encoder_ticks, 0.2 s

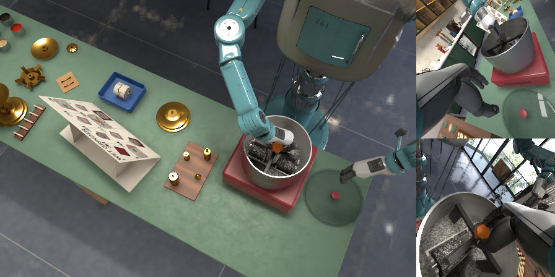R joints 77 12 -94 58 118 -64 -78, 476 -5 250, 0 0 -100, -37 93 0, 31, tips 16 23 124, 22 69 125, 4 70 125. L joints 42 55 -43 100 78 -61 -24, 474 257 284, 0 0 -100, -60 80 0, 56, tips 15 -11 124, 21 -82 125, 4 -82 125. Torso joints 437. Base. Camera 987 14 1360, -35 -20 -92, -47 88 -2
2925,2185,984,2706,3388,1323,1164,31,16,23,124,22,69,125,4,70,125,2525,2672,1553,3182,2935,1353,1777,56,15,-11,124,21,-82,125,4,-82,125,437,0,0,2048

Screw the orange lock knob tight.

2931,2227,967,2791,3355,1414,1298,16,18,53,114,20,51,119,4,58,122,2525,2671,1553,3182,2935,1352,1776,55,15,-12,124,21,-82,125,4,-82,125,437,0,0,2048
